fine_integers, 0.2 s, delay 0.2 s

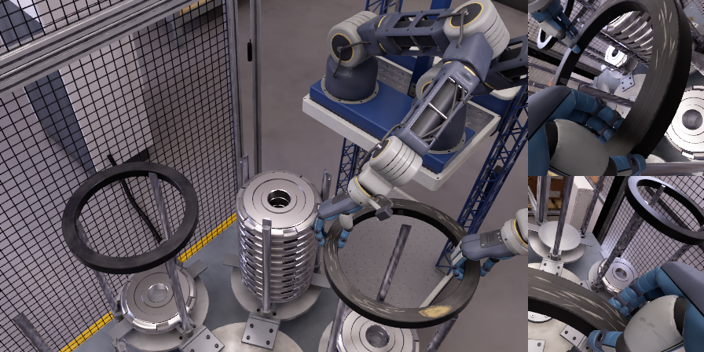R 668 177 1078, 26 26 -93, 53 -85 -9, 21, tips 11 23 104, 13 57 105, 2 57 105, -11 55 102. L 541 415 1100, 5 12 -99, -47 88 9, 22, tips 12 -22 104, 18 -56 104, 3 -56 105, -11 -59 102. Camera 1181 486 1940, -47 -46 -75, -70 72 0
66805,17745,107815,-28117,-7772,-4889,2128,1060,2285,10434,1275,5668,10498,232,5680,10542,-1109,5467,10214,54120,41539,110008,-7303,29698,1653,2184,1204,-2171,10437,1805,-5602,10413,298,-5628,10503,-1069,-5891,10217

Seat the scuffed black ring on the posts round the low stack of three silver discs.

66396,18267,107654,-28106,-7751,-4856,685,1507,6181,8342,1680,3221,9550,341,4483,10093,-955,4802,9963,53751,42107,109929,-7360,29677,1673,708,1692,-5976,8534,1687,-3736,9672,366,-4389,9998,-982,-5020,9943
